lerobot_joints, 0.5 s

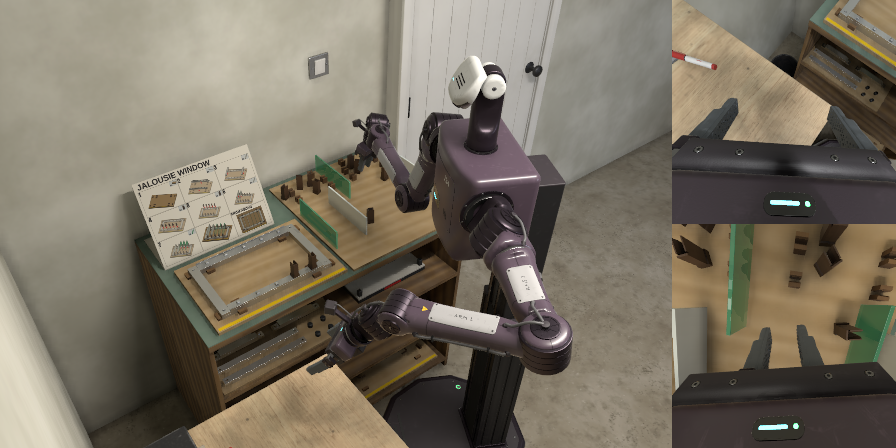R joints 10 13 76 90 20 -92 -47, 212 -698 119, 18 -20 -96, -76 -65 -1, 30. L joints 117 92 -127 127 -42 -9 90, 471 274 266, 56 -32 -76, -50 -87 0, 110. Torso joints 889. Base. Camera 540 1231 1425, -9 -77 -63, -99 13 -2
{"right_j1.pos": 10.1, "right_j2.pos": 13.1, "right_j3.pos": 75.9, "right_j4.pos": 90.2, "right_j5.pos": 19.6, "right_j6.pos": -92.1, "right_j7.pos": -47.3, "right_grip.pos": 28, "left_j1.pos": 117.3, "left_j2.pos": 91.8, "left_j3.pos": -127.4, "left_j4.pos": 127.4, "left_j5.pos": -42.0, "left_j6.pos": -8.6, "left_j7.pos": 89.8, "left_grip.pos": 100, "t1.pos": 889.5, "forward.pos": 0.0, "left.pos": 0.0, "turn_left.pos": 0.0}

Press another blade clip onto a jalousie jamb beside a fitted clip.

{"right_j1.pos": 10.1, "right_j2.pos": 12.9, "right_j3.pos": 76.6, "right_j4.pos": 90.9, "right_j5.pos": 19.4, "right_j6.pos": -92.4, "right_j7.pos": -47.7, "right_grip.pos": 28, "left_j1.pos": 117.5, "left_j2.pos": 93.2, "left_j3.pos": -127.1, "left_j4.pos": 128.3, "left_j5.pos": -42.6, "left_j6.pos": -8.7, "left_j7.pos": 89.2, "left_grip.pos": 100, "t1.pos": 889.5, "forward.pos": 89.6, "left.pos": -38.9, "turn_left.pos": 6.7}
